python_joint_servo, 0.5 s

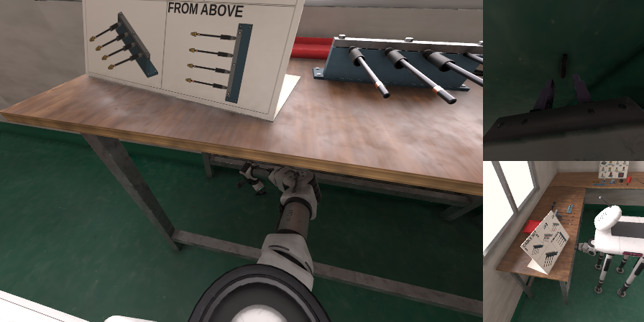R joints 19 76 -124 64 66 -59 111, 853 53 72, 26 -27 -93, 74 67 0, 36. Torso joints 113. Base. Camera 249 18 906, 68 16 -71, 23 -97 0
arm.servo_j([0.326, 1.332, -2.156, 1.113, 1.153, -1.031, 1.931])
arm.gripper.move(0.036)
torso.move(0.113)
base.move(0.000, 0.000, 0.000)

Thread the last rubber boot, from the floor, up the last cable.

arm.servo_j([0.257, 1.206, -2.135, 0.868, 1.151, -0.953, 1.810])
